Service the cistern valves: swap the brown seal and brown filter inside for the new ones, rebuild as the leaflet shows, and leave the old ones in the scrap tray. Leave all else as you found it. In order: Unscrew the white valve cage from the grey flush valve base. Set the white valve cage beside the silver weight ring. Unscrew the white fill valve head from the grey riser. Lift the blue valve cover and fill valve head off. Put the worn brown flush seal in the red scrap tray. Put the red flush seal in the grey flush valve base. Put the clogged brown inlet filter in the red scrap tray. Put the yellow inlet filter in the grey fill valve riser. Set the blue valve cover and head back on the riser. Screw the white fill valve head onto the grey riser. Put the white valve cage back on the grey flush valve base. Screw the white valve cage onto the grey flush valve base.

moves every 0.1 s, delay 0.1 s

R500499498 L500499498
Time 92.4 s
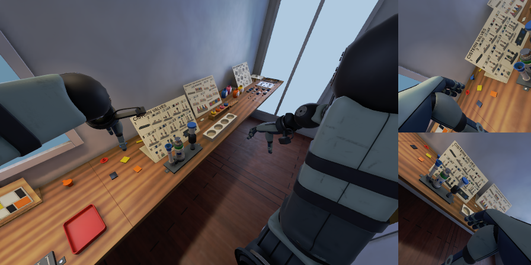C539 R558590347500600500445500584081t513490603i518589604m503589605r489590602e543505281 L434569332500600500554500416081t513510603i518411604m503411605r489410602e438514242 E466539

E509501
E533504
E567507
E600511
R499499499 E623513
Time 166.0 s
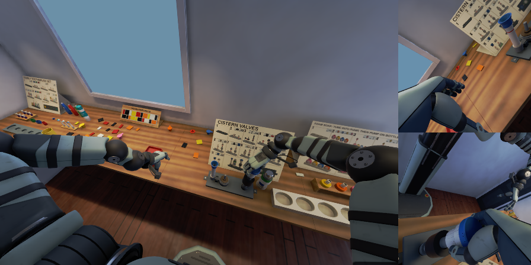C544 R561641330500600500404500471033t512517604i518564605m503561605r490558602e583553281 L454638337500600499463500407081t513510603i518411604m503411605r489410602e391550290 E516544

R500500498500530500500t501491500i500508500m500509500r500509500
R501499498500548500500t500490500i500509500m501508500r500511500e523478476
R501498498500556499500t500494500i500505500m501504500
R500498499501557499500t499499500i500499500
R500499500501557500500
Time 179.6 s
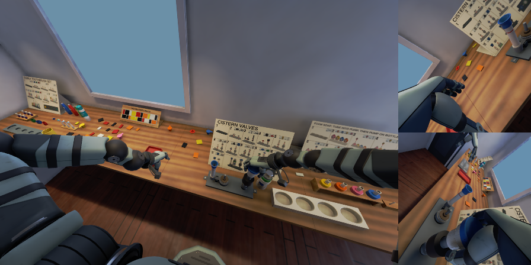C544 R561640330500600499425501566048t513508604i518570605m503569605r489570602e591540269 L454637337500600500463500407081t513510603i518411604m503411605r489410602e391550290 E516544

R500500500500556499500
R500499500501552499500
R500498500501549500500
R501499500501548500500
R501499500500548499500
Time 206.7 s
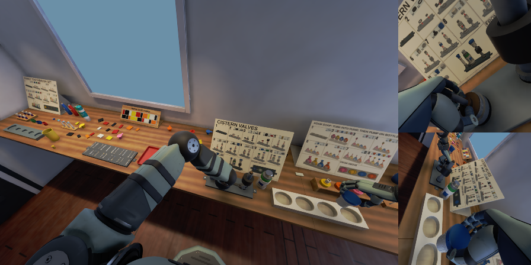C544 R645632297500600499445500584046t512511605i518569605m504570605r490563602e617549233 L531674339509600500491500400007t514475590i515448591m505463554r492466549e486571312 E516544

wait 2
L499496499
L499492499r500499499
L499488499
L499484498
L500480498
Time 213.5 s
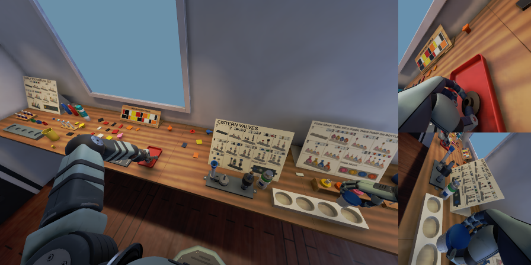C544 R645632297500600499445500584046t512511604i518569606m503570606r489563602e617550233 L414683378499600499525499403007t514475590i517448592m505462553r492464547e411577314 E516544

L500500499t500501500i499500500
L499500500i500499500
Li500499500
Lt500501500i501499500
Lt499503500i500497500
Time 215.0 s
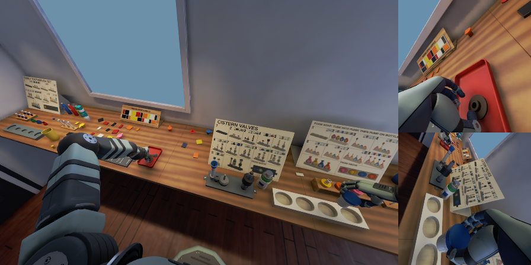C544 R645632297500600499445500584046t513511604i518569606m503570606r489563602e617550233 L415677378499600500524500403018t514482591i514439592m505464562r492466555e409574312 E516544

L515466494500507500500
L526472490500510500500
L537481487500514499500
L545488484500515500500
L550490482500515500500
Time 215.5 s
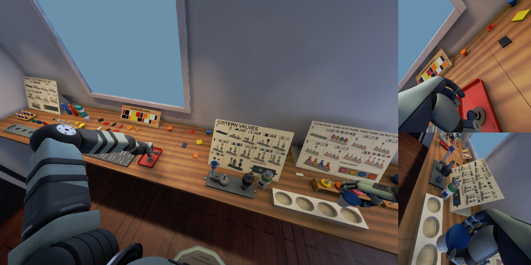C544 R645633297500600499445500584046t513511604i518569606m503570606r489563602e617550233 L427663374500600500506500400018t514482591i514439592m505464562r492466555e405562309 E516544

L552490481500515500500
L551489481500515499500e514491506
L547488482500514499500e514493506
L543489484500512500500e515492506
L534492487500510500500
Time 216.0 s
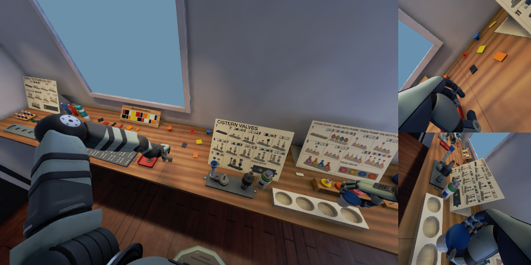C544 R645632297500600499445500584046t513511604i518569606m503570606r489563602e617550233 L454657365500600500480500402018t514482591i514439592m505464562r492466555e411556311 E516544

L525496490499507500500
L514498494499504499500
hold
hold
hold
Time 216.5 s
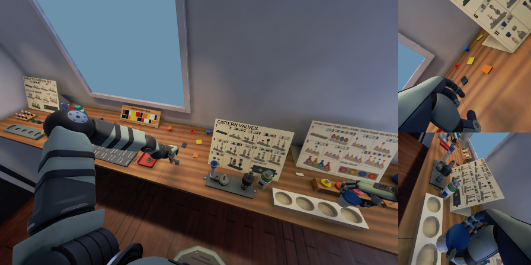C544 R645632297500600499445500584046t513511604i518569606m503570606r489563602e617550233 L463655361500600499471500404018t514482591i514439592m505464562r492466555e415554313 E516544

hold
hold
B501500500
B502500500
Rt500521496r500499500 B504501500
B505501500
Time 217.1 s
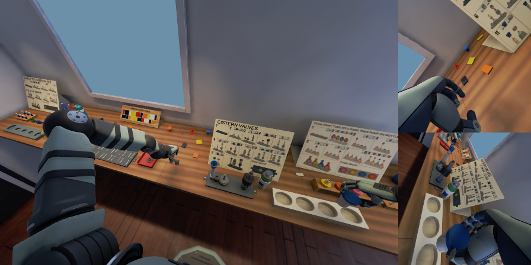C544 R645632297500600499445500584046t513511604i518569606m503570606r489563602e617550233 L463655362500600500471500404018t514482591i514439592m505464562r492466555e415554313 E516544

B507501500
B508501500
B509502499
B509502499
B510502500
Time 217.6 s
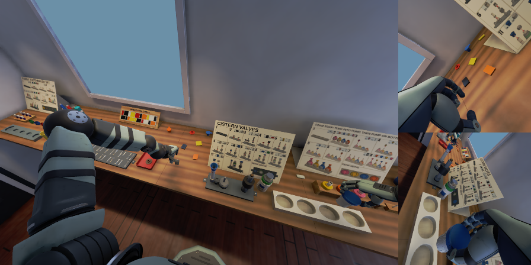C544 R645632297500600499445500584046t512511604i518569606m503570606r489563602e617550233 L463656362500600499471500404018t514482591i514439592m505464562r492466555e415554313 E516544

B510502500
B511502500
B510501499
B510501499
B509502500
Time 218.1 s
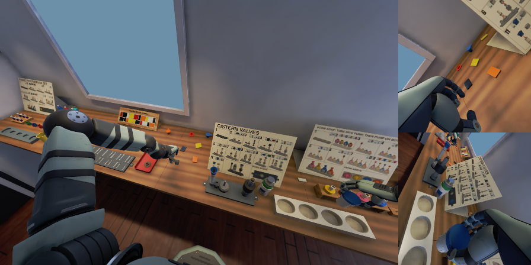C544 R645632297500600499445500584046t512511604i518569606m503570606r489563602e617550233 L463656361500600499471500404018t514482591i514439592m505464562r492466555e416554313 E516544

B508502500
B507501500
B506501500
B504501500
B502500500
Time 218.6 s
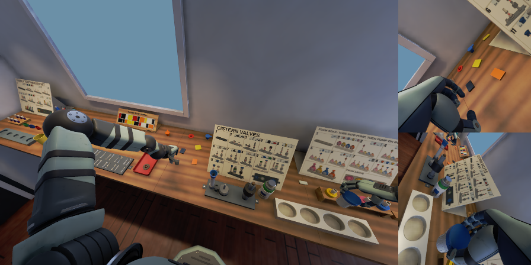C544 R645632297500600499445500584046t512511604i518569606m503570606r489563602e617550233 L463655361500600499471500404018t514482591i514439592m505464562r492466555e416554313 E516544

hold
B501500500
B502501499
B504501499
R498499500 B506501500
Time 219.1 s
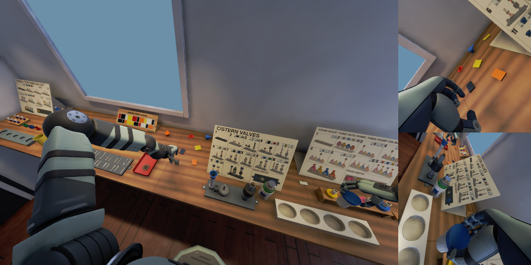C544 R645632297500600499445500584046t512511604i518569606m503570606r489563602e617550233 L463655362500600500471500404018t514482591i514439592m505464562r492466555e415554313 E516544

B507501500
B508501500
B509501500
B509502500
B510502499
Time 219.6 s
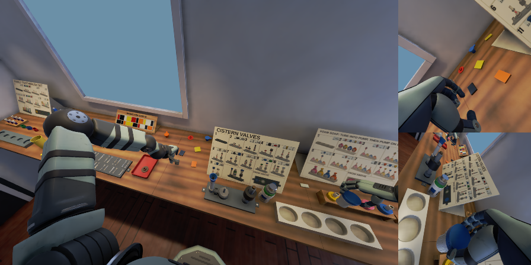C544 R645632297500600499445500584046t512511604i518569606m503570606r489563602e617550233 L463655362500600499471500404018t514482591i514439592m505464562r492466555e416554313 E516544

B510502499
B511502500
B510502500
B510501500
B509501500
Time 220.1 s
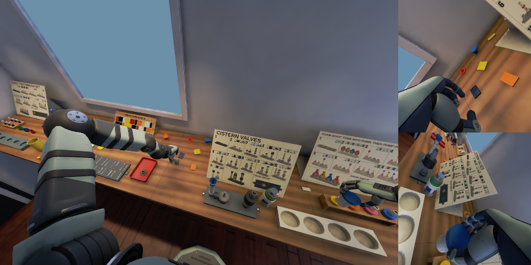C544 R645632297500600499445500584046t512511604i518569606m503570606r489563602e617550233 L463655362500600499471500404018t514482591i514439592m505464562r492466555e415554313 E516544

B508501500
B507501499
B505501499
B504501500
hold
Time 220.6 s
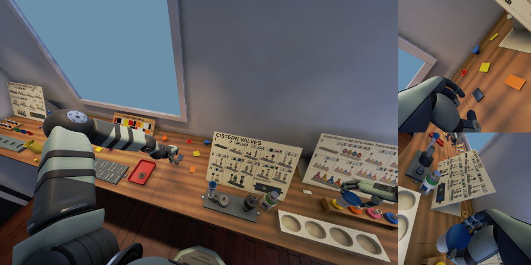C544 R645632297500600499445500584046t512511604i518569606m503570606r489563602e617549233 L463655361500600499471500404018t514482591i514439592m505464562r492466555e415554313 E516544

hold
B501500500
B503501500
B504501500
B506501499
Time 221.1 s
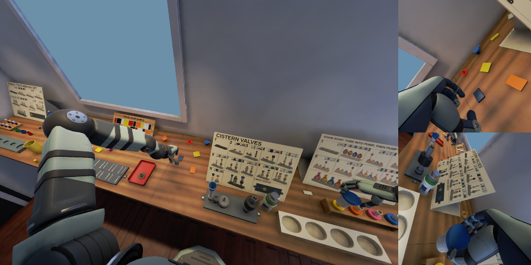C544 R645632297500600499445500584046t512511604i518569606m503570606r489563602e617550233 L463655362500600500471500404018t514482591i514439592m505464562r492466555e415554313 E516544

B507501499
B508501500
Rt502521496m501492498 B509501500
B510502500
B510502499
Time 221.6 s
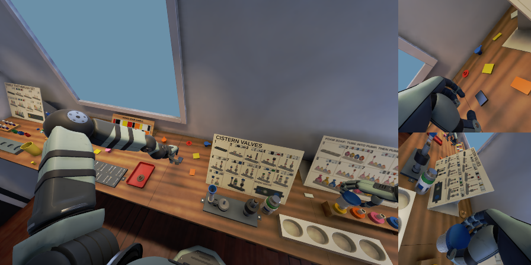C544 R645632297500600499445500584046t512511604i518569606m504570606r489563602e617550233 L463655362500600499471500404018t514482591i514439592m505464562r492466555e416554313 E516544

B510502500
B510502500
Rt501522495i499487498 B510502500
B510501499
B509501499
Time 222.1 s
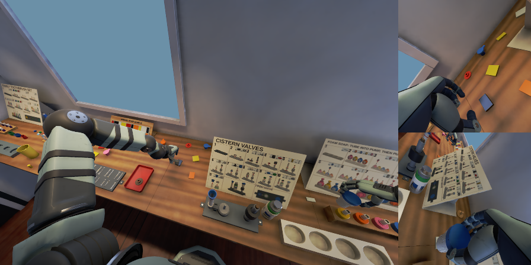C544 R645632297500600499445500584046t513511604i518569605m504570605r489563602e617550233 L463656361500600499471500404018t514482591i514439592m505464562r492466555e415554313 E516544

B507501500
B506501500
Rt501521496i499488499 B505501500
B504501500
Rt501520497
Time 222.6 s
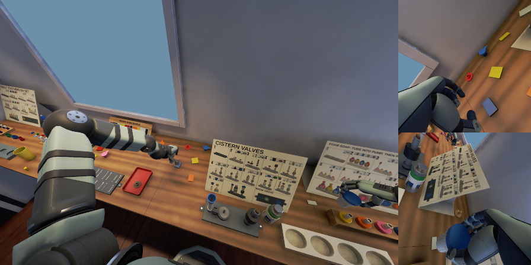C544 R645632297500600499445500584046t513511604i518569605m504570605r489563602e617549233 L463655361500600499471500404018t514482591i514439592m505464562r492466555e415554313 E516544

Ri499488499
B501500500
B503500500
B505501500
B507501499
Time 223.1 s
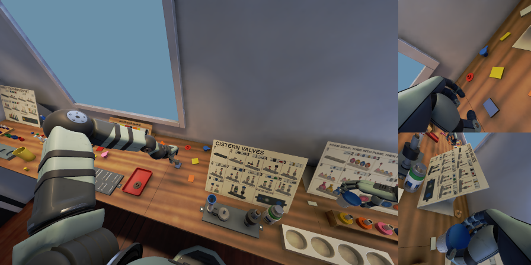C544 R645632297500600499445500584046t513511604i518569605m504570605r489563602e617550233 L463655362500600500471500404018t514482591i514439592m505464562r492466555e415554313 E516544

Rt501522496 B508501499
B509502500
B509502500
B510502500
B510501500
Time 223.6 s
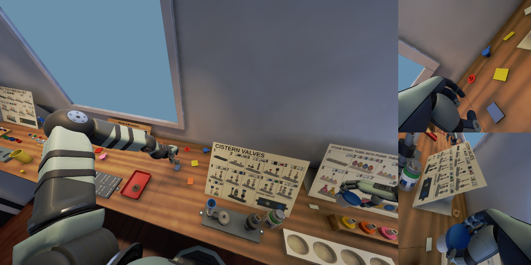C544 R645632297500600499445500584046t512511604i518569605m504570605r489563602e617550233 L463655361500600499471499404018t514482591i514439592m505464562r492466555e415554313 E516544

B510502499
B510502499
B510502500
B509501500
B508501500
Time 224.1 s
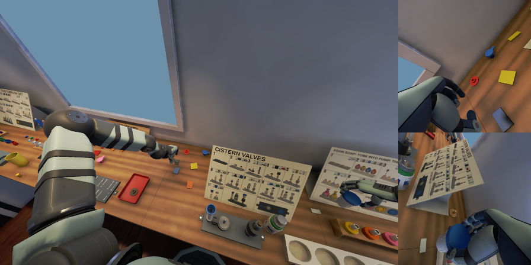C544 R645632297500600499445500584046t512511604i518569605m504570605r489563602e617550233 L463655362500600499471500404018t514482591i514439592m505464562r492466555e415554313 E516544

B507501500
B505501500
B504501499
hold
hold
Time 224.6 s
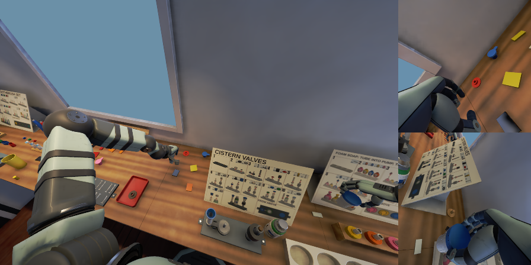C544 R645632297500600499445500584046t512511604i518569605m504570605r489563602e617549233 L463655361500600499471499404018t514482591i514439592m505464562r492466555e415554313 E516544

B502500500
B506501500
B508501500
B507501500
hold
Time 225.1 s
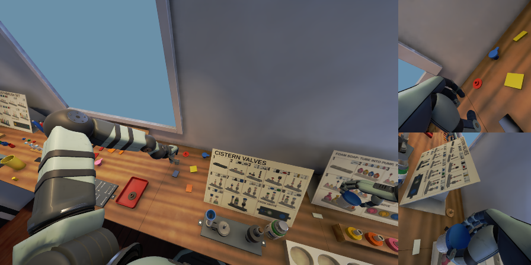C544 R645632297500600499445500584046t512511604i518569605m504570605r489563602e617550234 L463655362500600500471500404018t514482591i514439592m505464562r492466555e416554314 E516544

hold
L498498496501500500500
hold
hold
hold
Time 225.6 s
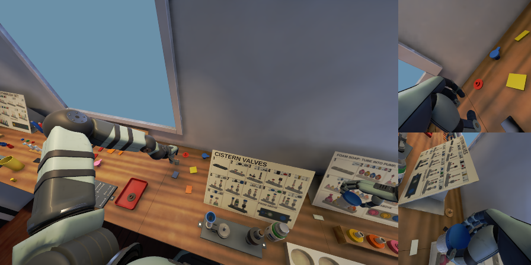C544 R645632297500600500445500584046t512511604i518569605m504570605r489563602e617549233 L463655361500600500471500404018t514482591i514439592m505464562r492466555e415554313 E516544

hold
hold
hold
hold
hold
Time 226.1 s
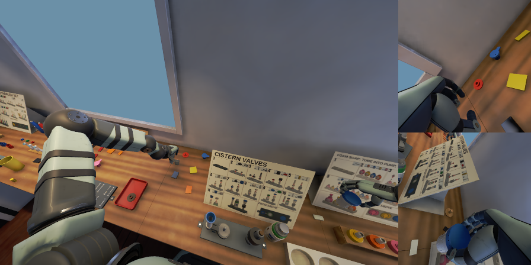C544 R645632297500600499445500584046t512511604i518569605m504570605r489563602e617549233 L463656361500600500471500404018t514482591i514439592m505464562r492466555e415554313 E516544

hold
L502503508
L506506516
L509509527
L512511537500499500500
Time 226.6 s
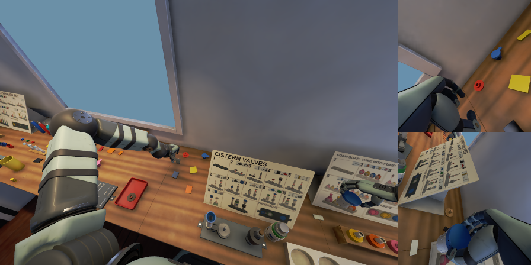C544 R645632297500600499445500584046t512511604i518569605m504570605r489563602e617550233 L464657365500600500471500404018t514482591i514439592m505464562r492466555e418555315 E516544

L515513542
L516513542
L514515534
L510518524
L504517512501499500500
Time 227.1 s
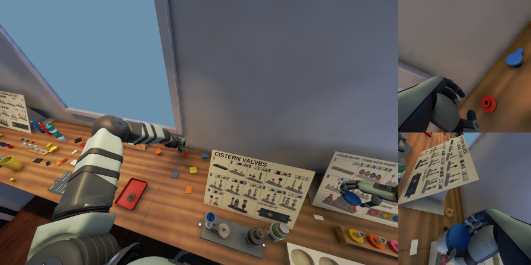C544 R645632297500600499445500584046t512511604i518569605m504570605r489563602e617549233 L472664385500600499472499404018t514482591i514439592m505464562r492466555e434565321 E516544

L500514503
L499508499
hold
hold
hold
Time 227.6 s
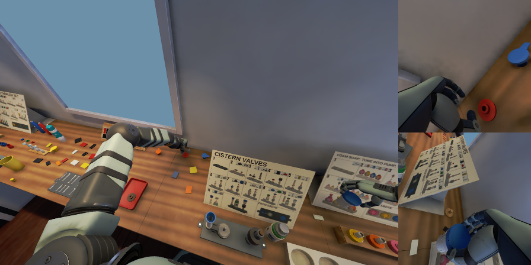C544 R645632297500600499445500584046t512511604i518569605m504570605r489563602e617549233 L474670388500600500473500404018t514482591i514439592m505464562r492466555e438572322 E516544

L499507499
L499516500
L499521500
L500521500
L499519499
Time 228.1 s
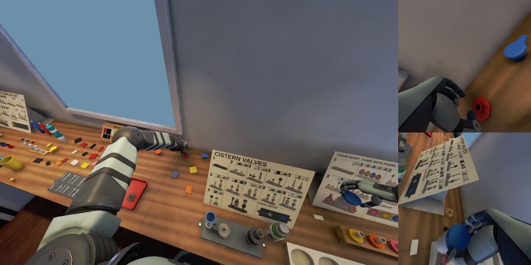C544 R645632297500600499445500584046t512511604i518569605m504570605r489563602e617549233 L474677389500600500473500404018t514482591i514439592m505464562r492466555e440577322 E516544

L500516499
L500512499
L499508499
L499503499
hold
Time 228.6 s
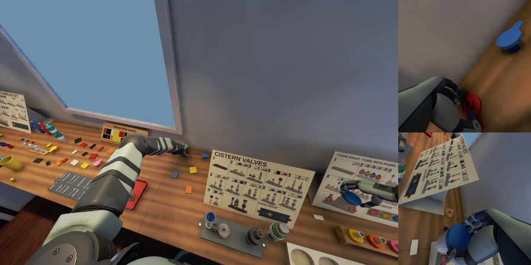C544 R645632297500600499445500584046t512511604i518569605m504570605r489563602e617549233 L474684389500600500473500404018t514482591i514439592m505464562r492466555e443584322 E516544

hold
L499492498
Rt500522495i500488498m499492499 L499484498
L499476500
L498472500e490481500
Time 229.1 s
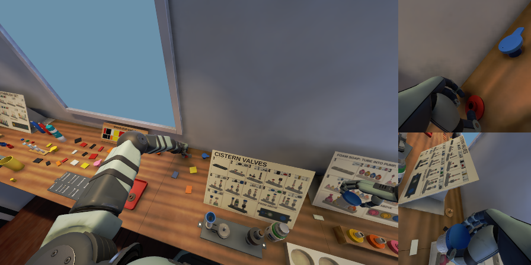C544 R645632297500600499445500584046t512511604i518569605m503570605r489563602e617549233 L474680388500600500473500404018t514482591i514439592m505464562r492466555e442581322 E516544

L498471500e491480500
Rt501521496i499488499 L498475499
L499487498
Rt501519497i499489499m501492499 L499500497
L499504498
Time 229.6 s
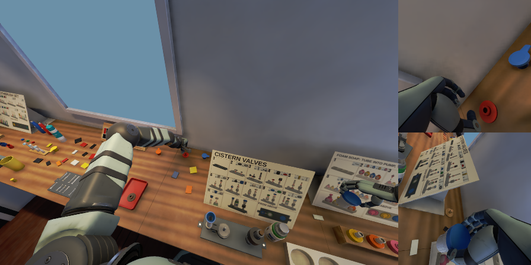C544 R645632297500600499445500584046t512511604i518569605m503570605r489563602e617550233 L474670389500600500473500404018t514482591i514439592m505464562r492466555e438572322 E516544

hold
hold
hold
L499507499
L498515500
L499521500
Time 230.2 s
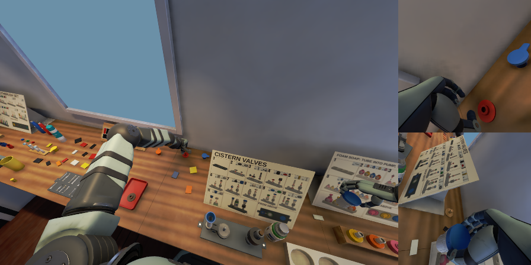C544 R645632297500600499445500584046t512511604i518569605m503570605r489563602e617550233 L474671388500600500473500404018t514482591i514439592m505464562r492466555e438573322 E516544

L500521500500501500500
L499519498
L498516497
L498512498
L498508498
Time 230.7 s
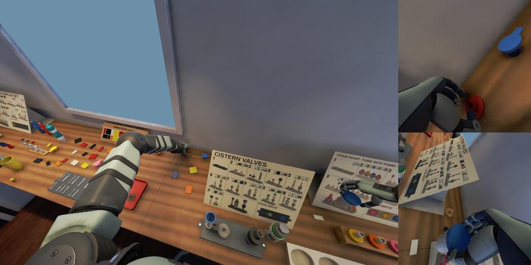C544 R645632297500600499445500584046t512511604i518569605m503570605r489563602e617550233 L474682388500600500472500404018t514482591i514439592m505464562r492466555e441582322 E516544

L498503499
hold
hold
Rt502520497
hold
L498500499
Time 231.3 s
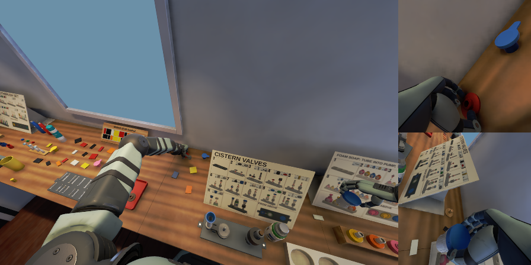C544 R645632297500600499445500584046t512511604i518569605m503570605r489563602e617550233 L474684388500600500472500404018t514482591i514439592m505464562r492466555e442584322 E516544

L498501500
Rt502521496i499488499 L499502500
Lt500499500i500502500
L499500499t500495500i500505500
Rt501522496i499487499
